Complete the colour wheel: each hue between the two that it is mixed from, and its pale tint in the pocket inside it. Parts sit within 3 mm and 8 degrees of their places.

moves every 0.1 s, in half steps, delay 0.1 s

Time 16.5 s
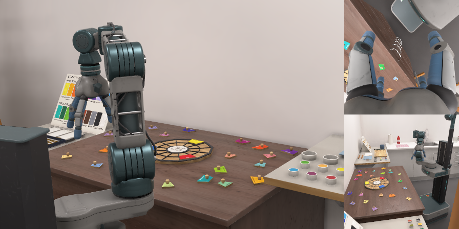C514 R439597626500600500409500541161t500407658i593500658m500593658r407500658e470541569

hold
R500494500
R500480500e500480500
R500464500e500464500
R500456500e500456500
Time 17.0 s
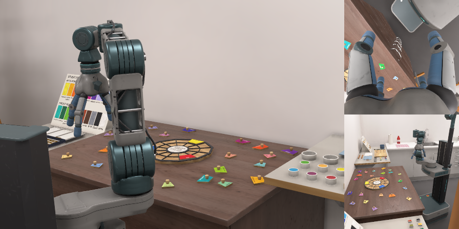C514 R439594626500600500409500541161t500407658i593500658m500593658r407500658e470539569

R500462500e500462500
R500476500e500476500
hold
hold
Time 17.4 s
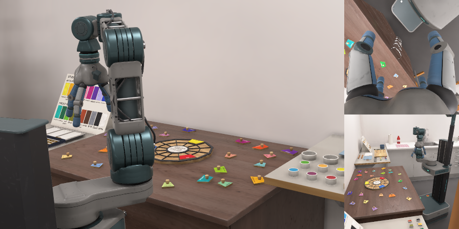C514 R439587626500600500409500541161t500407658i593500658m500593658r407500658e470531569

hold
B498500504
B494500516
B488500533
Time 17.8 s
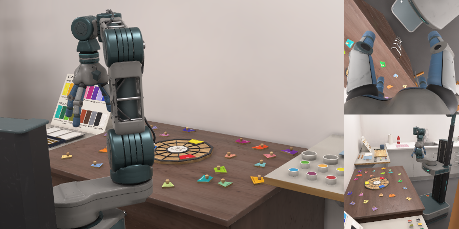C514 R438588626500600500409500540161t500407658i593500658m500593658r407500658e470531569

B483499549
R496498499 B478499560
B476499565
B476498565
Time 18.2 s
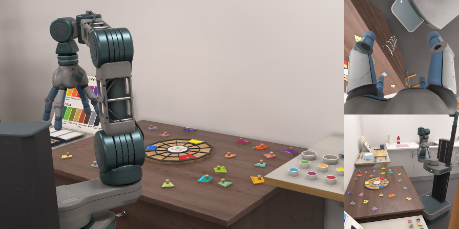C514 R421588619500600500403500526161t500407658i593500658m500593658r407500658e463531568

B478499561
B481499549
B486499536
R502500502 B492500520
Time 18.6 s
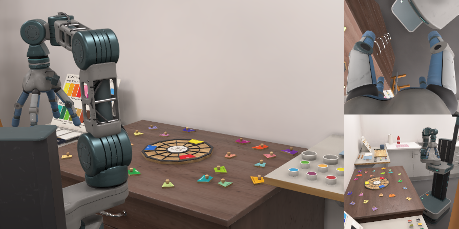C514 R404587608500600500400500509161t500407658i593500658m500593658r407500658e454531566

B502500507
R504502501 B517500507
R503502504 B532500516
B543501524
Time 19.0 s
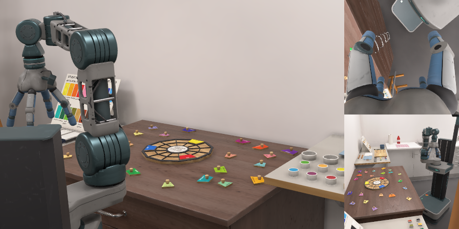C514 R402587611500600500400500505161t500407658i593500658m500593658r407500658e452531568

B546501527
B541501523
R500500498 B529500515
B513500505
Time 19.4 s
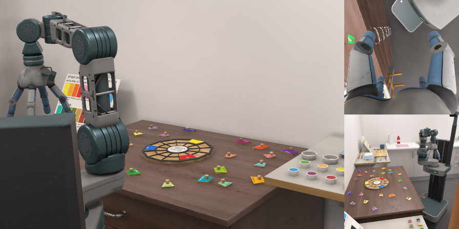C514 R396588629500600500400500498161t500407658i593500658m500593658r407500658e449531589

B504500495
B504500482
B508500469
B511499458
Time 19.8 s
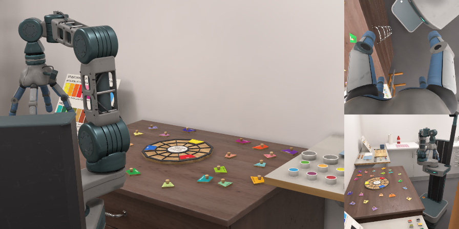C514 R398587632500600500400500501161t500407658i593500658m500593658r407500658e450531593

R502500500 B513499448
B516499440
R502500502 B518499434
B519499429
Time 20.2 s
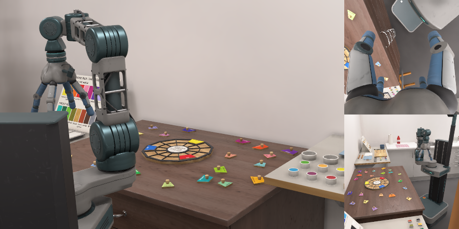C514 R413587641500600500402500517161t500407658i593500658m500593658r407500658e457531594

R502500500 B520498425
B520498424
B520498426
B520499430
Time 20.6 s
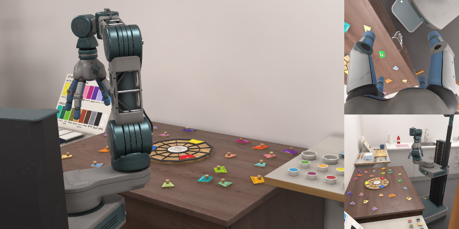C514 R437588649500600500408500540161t500407658i593500658m500593658r407500658e467531593

B518499434
B516499440
B514499447
B512499458
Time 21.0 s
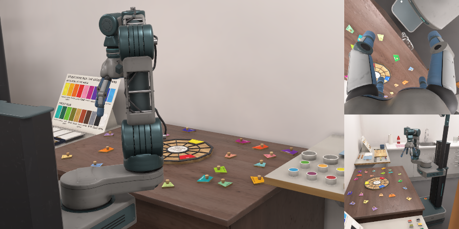C514 R457588652500600500418500557161t500407658i593500658m500593658r407500658e477531591

B509499469
B505499481
B502500492
R496498501
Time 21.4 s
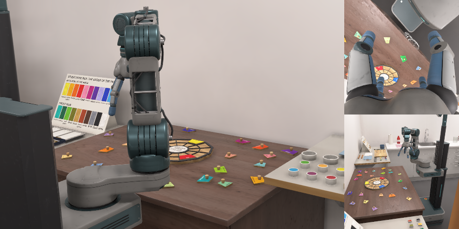C514 R466588652500600500423500563161t500407658i593500658m500593658r407500658e481531589

hold
hold
hold
R512504500t500505500i495500500m500495500r505500500e505504507
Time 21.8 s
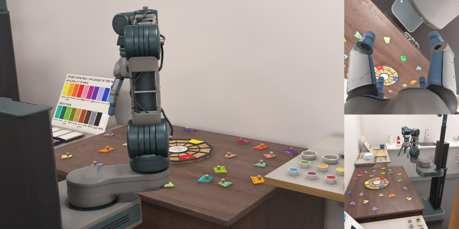C514 R466587652500600500423500563161t500407658i593500658m500593658r407500658e481531589

R522512501
R536522499t500512500i489500500m500489500r511500500
R555534500
R575546504500502500500t500503500i495500501m500495501r505500501e505546503
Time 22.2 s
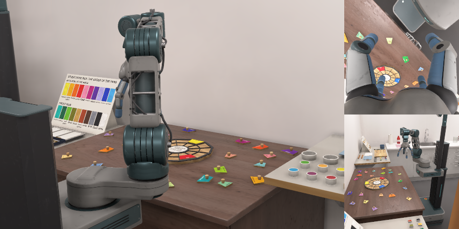C514 R471591652500600500423500563150t500416658i585500658m500585658r415500658e482533591

R598554504t500502500i498500500m500498500r502500500e508558497
R610558505t500511499i490500499m500490499r510500499e516560498
R616564504502502500500t500511500
R620568505502504500500t500511499i490500499m500490499r510500499
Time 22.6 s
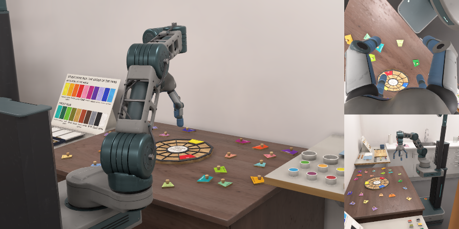C514 R491602653500600499423501564133t500425658i577500658m500577658r423500658e484544592

R624570505t500512500i489500500m500489500r511500500e553574515
R624568507t500512500i488500500m500488500r512500500
R624566507502502498500t500513500i488500500m500488500r512500500
R624566509502504498500t500512500i488500500m500488500r512500500
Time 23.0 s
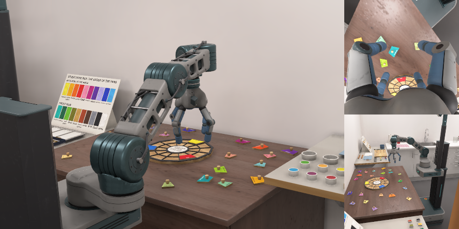C514 R516617655499600499424500565105t500440657i564500657m500564657r436500657e495558595

R622568505t500512500i488500500m500488500r512500500
R620568503t500512500i488500500m500488500r512500500
R618566506502502498500t500512500i488500500m500488500r512500500
R614562508t500512500i488500500m500488500r512500500
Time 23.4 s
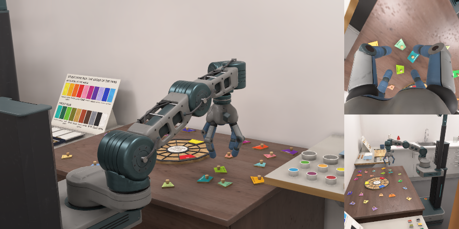C514 R541631656499600499425500566076t500455657i550500658m500550658r450500658e511573600

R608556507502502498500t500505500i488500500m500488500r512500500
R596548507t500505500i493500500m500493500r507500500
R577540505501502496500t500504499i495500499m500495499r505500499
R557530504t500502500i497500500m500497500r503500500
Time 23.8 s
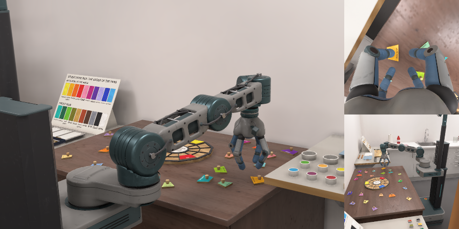C514 R562643657498600499426499567055t500464657i538500657m500538657r462500658e525585604

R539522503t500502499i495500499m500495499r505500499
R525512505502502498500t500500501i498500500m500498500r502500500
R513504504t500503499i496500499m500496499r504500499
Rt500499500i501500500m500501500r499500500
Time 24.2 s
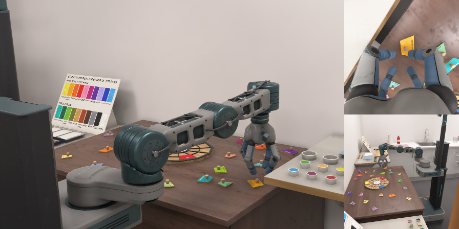C514 R569648657499600500426499567049t500466657i534500657m500534657r466500657e530591606

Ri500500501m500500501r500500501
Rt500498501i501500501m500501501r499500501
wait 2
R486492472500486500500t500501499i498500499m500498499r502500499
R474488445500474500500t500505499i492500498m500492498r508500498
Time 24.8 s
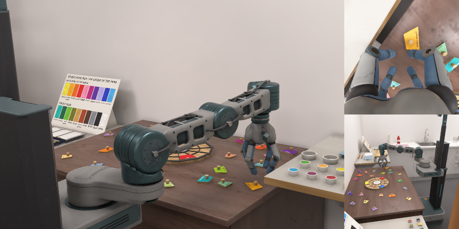C514 R569647657500600500426500568051t500465658i535500658m500535658r465500658e530591606

R473492435500472500500t500502499i498500499m500498499r503500499
R477502451498476500500t500504499i494500498m500494498r507500498
R486506474498484502500t500501501i500500501m500500501r500500501
Rt500502500i497500500m500497500r503500500
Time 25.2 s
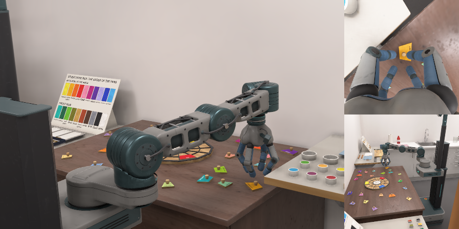C514 R565646646501600500415501553043t500469656i530500656m500530656r470500656e527591597

Rt500505498i492500497m500492497r508500497
Rt500501500i499500500m500499500r501500500
Rt500498502i504500502m500503502r496500502
R500510500t500493502i510500503m500510503r490500503
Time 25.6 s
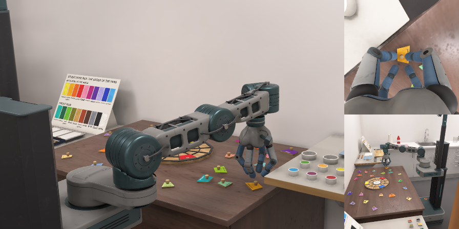C514 R564646645500600500414500551033t500473656i525500655m500525655r476500655e527590597

R500530500e489530491
R498540500t500512500i489500500m500489500r511500500
R498534498t500512500i488500500m500488500r512500500
R502526500t500513500i487500500m500487500r513500500
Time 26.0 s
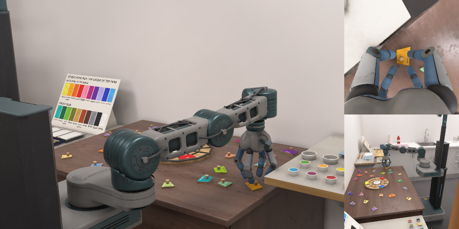C514 R563651645500600500414500551043t500470658i531500658m500531658r469500658e526595596

R502514502t500512500i487500500m500487500r513500500
R498504502t500504498i496500498m500496498r504500498
Rt500507496i490500495m500490495r510500495
Rt500510495i485500492m500485492r515500492
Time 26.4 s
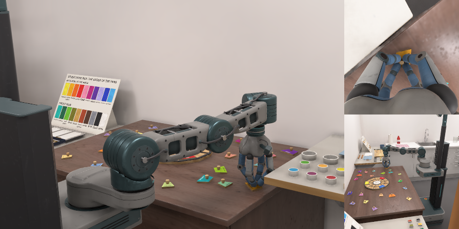C514 R564654645500600500414500551011t500485658i516500658m500515658r485500658e526598596

Rt500511496i485500493m500485493r515500493
R500492500
R500482500
R500470502500512500500
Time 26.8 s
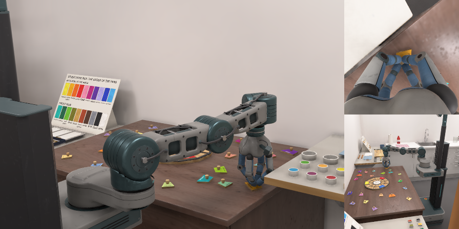C514 R564654645500600500414500551007t500487656i513500656m500513656r487500656e526598596

R501462504500530500500
R501462506500552500500
R499468508500572500500
R497478510500588500500
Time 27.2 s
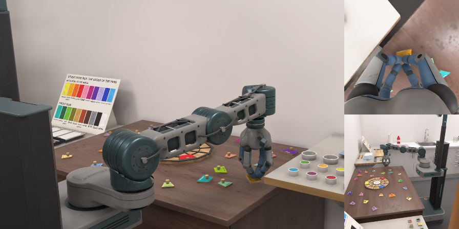C514 R564647646500600500426500567007t500487657i513500656m500513656r487500656e525591596

R498488512500600500500
R498494514500604500500
R498498514500606500500
R498498514500606498500
